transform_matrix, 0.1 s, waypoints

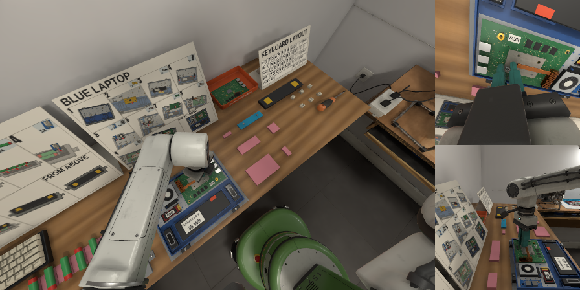R 612 143 43, 0 0 -100, -45 89 0, 12. Base. Head -35 68. Camera 489 162 568, 31 -22 -93, -57 -82 0
matrix: -0.893 -0.450 0.000 0.612 -0.450 0.893 -0.003 0.143 0.002 -0.003 -1.000 0.043; gripper: 0.012
base: 0.000 0.000 0.000
head: -0.610 1.185

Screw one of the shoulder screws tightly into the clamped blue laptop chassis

matrix: -0.728 -0.686 -0.001 0.613 -0.686 0.728 -0.003 0.144 0.003 -0.002 -1.000 0.043
head: -0.598 1.181
